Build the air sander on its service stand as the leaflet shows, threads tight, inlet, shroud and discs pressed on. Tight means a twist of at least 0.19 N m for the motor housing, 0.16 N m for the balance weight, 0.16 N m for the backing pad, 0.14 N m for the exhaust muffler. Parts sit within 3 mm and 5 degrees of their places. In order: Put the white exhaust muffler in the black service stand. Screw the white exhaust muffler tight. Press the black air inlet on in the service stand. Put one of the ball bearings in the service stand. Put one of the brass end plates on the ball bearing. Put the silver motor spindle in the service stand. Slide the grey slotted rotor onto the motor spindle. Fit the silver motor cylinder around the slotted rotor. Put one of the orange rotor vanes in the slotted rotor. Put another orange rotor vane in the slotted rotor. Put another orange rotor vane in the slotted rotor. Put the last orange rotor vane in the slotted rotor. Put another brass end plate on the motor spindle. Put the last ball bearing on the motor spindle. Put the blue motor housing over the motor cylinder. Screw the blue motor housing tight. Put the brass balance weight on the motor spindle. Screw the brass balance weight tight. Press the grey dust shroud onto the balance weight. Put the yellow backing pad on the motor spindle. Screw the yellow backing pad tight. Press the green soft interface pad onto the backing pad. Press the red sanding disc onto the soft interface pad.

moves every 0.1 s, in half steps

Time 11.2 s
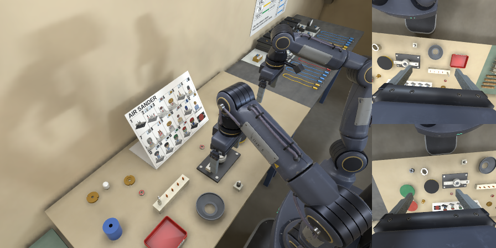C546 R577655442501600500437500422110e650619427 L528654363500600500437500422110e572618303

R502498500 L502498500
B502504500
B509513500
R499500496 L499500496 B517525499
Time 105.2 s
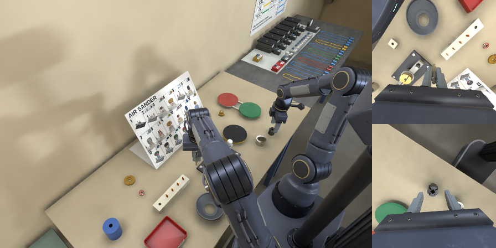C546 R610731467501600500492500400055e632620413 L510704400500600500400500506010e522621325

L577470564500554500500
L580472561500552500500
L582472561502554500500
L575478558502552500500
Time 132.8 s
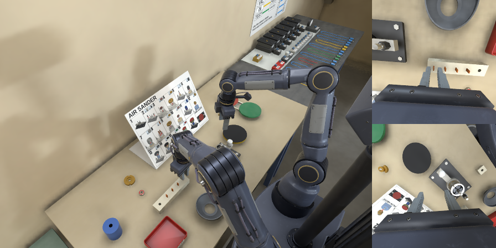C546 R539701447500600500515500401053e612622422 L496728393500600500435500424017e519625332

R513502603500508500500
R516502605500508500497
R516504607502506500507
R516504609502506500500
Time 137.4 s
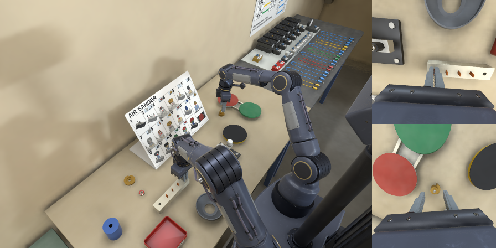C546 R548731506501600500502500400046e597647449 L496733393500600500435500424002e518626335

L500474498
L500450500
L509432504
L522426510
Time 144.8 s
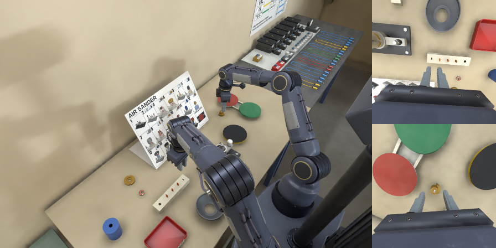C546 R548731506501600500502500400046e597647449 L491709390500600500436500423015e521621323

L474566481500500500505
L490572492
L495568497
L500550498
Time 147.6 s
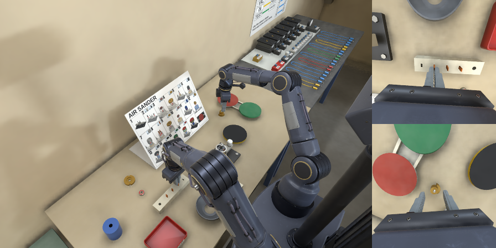C546 R548731506501600500502500400046e597647449 L488733389500600500434500425002e515627332

L502452498
L511434504500508500500
L526430515500520500500
L548438533500538500500
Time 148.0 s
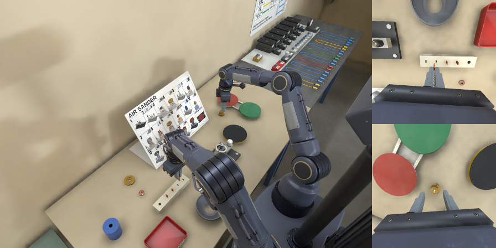C546 R548731506501600500502500400046e597647449 L490720390500600500429500430002e518624327

L565450546500554500500
L572458552498564500500
L573458554500566500500
L574458552500564500500
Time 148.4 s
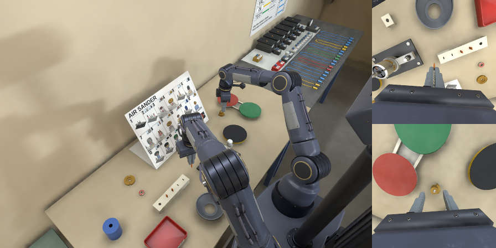C546 R548731506501600500502500400046e597647449 L505710401500600500406500467002e521623330

L578458549500564500500
L578460551500566500500
L574458552500566500500
L576458554500566500500
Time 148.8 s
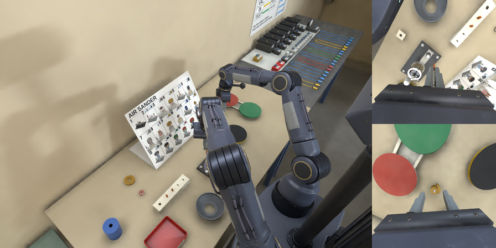C546 R548731506501600500502500400046e597647449 L521701413499600500401500516002e524624337

L578460551502564500500
L575466546502560500500
L565478538500552500500
L547502529500538500500
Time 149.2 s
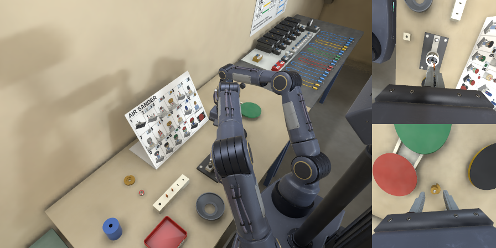C546 R548731506501600500502500400046e597647449 L537695423500600500418500557002e528627345

L524526517500520500500
L508538507
L500536500
L497530496
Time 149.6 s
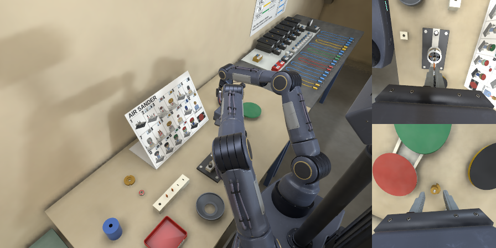C546 R548731506501600500502500400046e597647449 L539701426499600500423500564002e528629349

L499520496
L500510498
hold
hold
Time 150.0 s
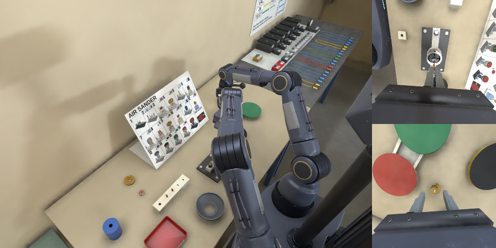C546 R548731506501600500502500400046e597647449 L539704426500600500423500564002e528630350

hold
L501498496
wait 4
L502502498502498498500
L502504498
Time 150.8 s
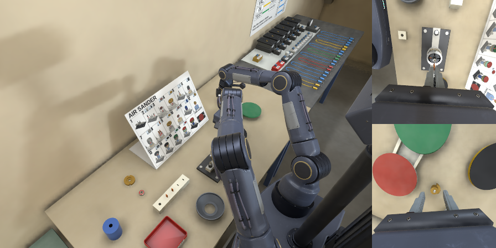C546 R548731506501600500502500400046e597647449 L540705426500600500423500563002e528630350

L502506498
L499508496
L499508496
L499508496
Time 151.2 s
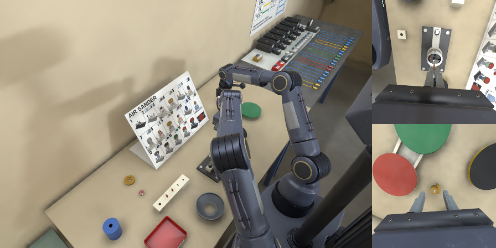C546 R548731506501600500502500400046e597647449 L539706426501600500422500563002e527630350

L500508498
L500510498
L502512498
L501512496
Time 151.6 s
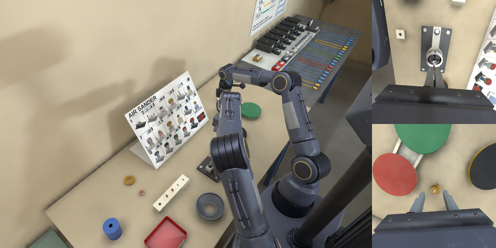C546 R548731506501600500502500400046e597647449 L539709426501600500422500563002e527630350

L501510496
L500510498
L502510498
L501510496
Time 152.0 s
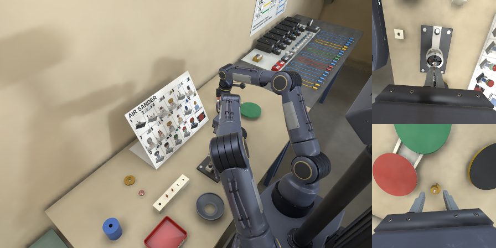C546 R548731506501600500502500400046e597647449 L540711426501600500422500563002e527631351

L501508496
L500508498
L500510498
L500508498
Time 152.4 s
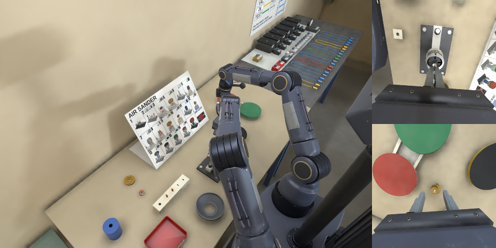C546 R548731506501600500502500400046e597647449 L540714425501600500422500563002e527631352

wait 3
L502498498500500500514
L502498498500500500507
hold
hold
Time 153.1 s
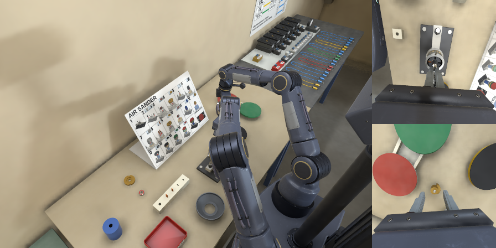C546 R548731506501600500502500400046e597647449 L540714426501600500422500563002e527632352

L499498496
hold
L500484498
L502456498
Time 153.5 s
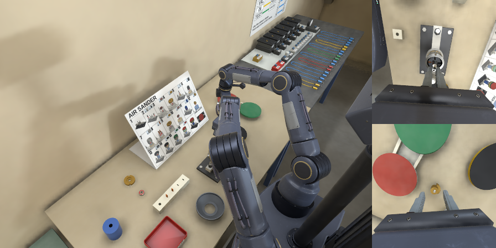C546 R548731506501600500502500400046e597647449 L539713425501600500422500563008e527631352

L496434493500496500500
L484426483500488500500
L461444467500470500505
L436474446500450500500
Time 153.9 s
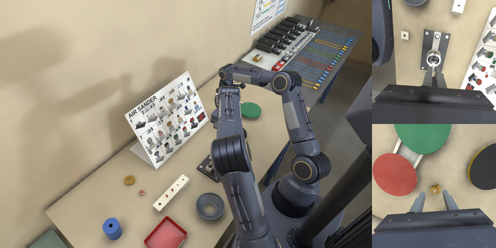C546 R548731506501600500502500400046e597647449 L535700422500600500416500554008e527627345

L421498435500438500504
L415506434500434500500
L415508436500434500500
L415508434498434500500
